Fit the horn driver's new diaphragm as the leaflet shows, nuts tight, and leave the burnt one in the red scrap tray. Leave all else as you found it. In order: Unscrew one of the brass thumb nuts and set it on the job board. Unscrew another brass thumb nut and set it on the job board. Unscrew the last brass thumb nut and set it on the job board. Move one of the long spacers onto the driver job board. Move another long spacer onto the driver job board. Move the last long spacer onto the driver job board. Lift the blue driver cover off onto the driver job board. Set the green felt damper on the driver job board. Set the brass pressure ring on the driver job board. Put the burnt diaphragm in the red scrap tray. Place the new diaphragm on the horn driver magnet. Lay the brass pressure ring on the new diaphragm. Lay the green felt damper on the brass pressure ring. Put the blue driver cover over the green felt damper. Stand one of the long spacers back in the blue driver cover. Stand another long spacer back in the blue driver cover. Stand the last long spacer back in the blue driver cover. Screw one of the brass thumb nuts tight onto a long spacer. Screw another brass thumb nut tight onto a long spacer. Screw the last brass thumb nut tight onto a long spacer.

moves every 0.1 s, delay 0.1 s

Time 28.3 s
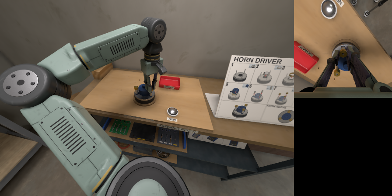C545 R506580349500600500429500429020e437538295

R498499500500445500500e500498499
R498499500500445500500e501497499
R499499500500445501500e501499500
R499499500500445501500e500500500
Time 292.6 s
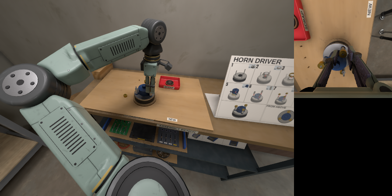C545 R506581350500600500496500400028e437538295

R500500500500446500500e499502500
R500500500500446500500e500500499
R500499500500446500500e500500500
R500500500500446500500e500498499
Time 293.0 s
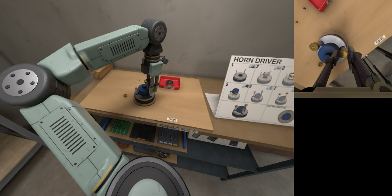C545 R506580350500600500562500422028e437538295

R500500500500447500500e500500500
R500500500500446500500e500499499
R500500500500447500500e500499500
R500500500500446500500e499504502
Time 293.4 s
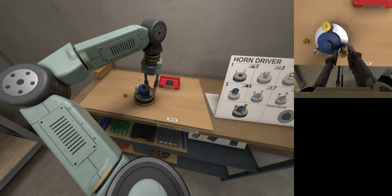C545 R506580350500600500600500502028e437538295

R500500500500446500500e500502501
R500500501500446500500e501499500
R500500500500446500500e500500501
R500500500500446500500e501497499
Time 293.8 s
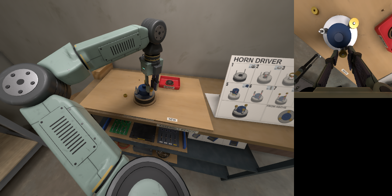C545 R506580350500600500566500575028e437539295

R500500500500448500500e500501501
R500500500500456500500e500500500
R500500500500468500500
R500500500500483500500
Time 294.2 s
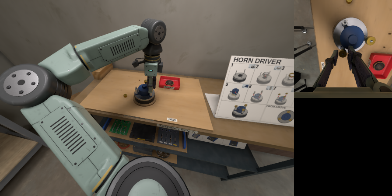C545 R506581350500600500507500600028e437539295

hold
hold
R500500500500500500484
hold
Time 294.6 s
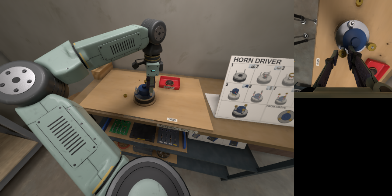C545 R506581350500600500492500600027e437536294

hold
hold
hold
hold
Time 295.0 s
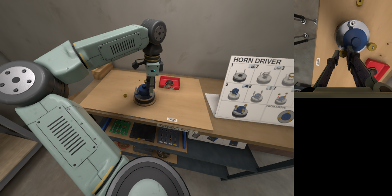C545 R506581350500600500492500600021e437536294

hold
hold
hold
hold
R500500501500513500500
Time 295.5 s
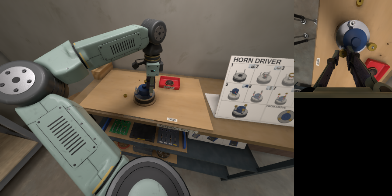C545 R506581350500600500492500600020e437536294

R500500501500527500500
R500500501500539500500e497520512
R500500501500549500500
R500500501500553500500
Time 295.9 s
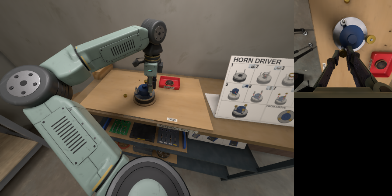C545 R506581350500600500537500593020e436544298

R500500501500554500500e499511506
R500500501500555500500e500504502
R500500501500555500500e500500500
R500500501500555500500e500497498
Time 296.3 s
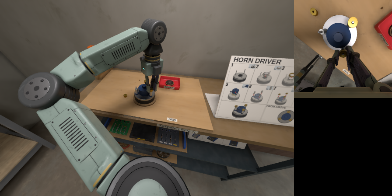C545 R506580350500600500593500537020e436547300

R500500501500554500500e499501500
R500500501500554500500e499503501
R500500501500554500500e500504502
R500500500500553500500e500499499
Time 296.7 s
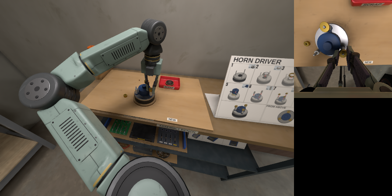C545 R506581350500600500590500457020e436548300

R500500500500553500500e499500499
R500500500500554500500e500499499
R500500500500554500500e500497498
R500500500500553500500e500501501
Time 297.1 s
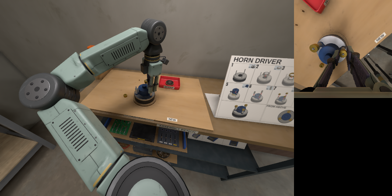C545 R506580350500600500531500405020e436547300

R500500500500555500500e500502501
R500500500500553500500e500503502
R500500500500553500500e500499499
R500500500500554500500e500500500
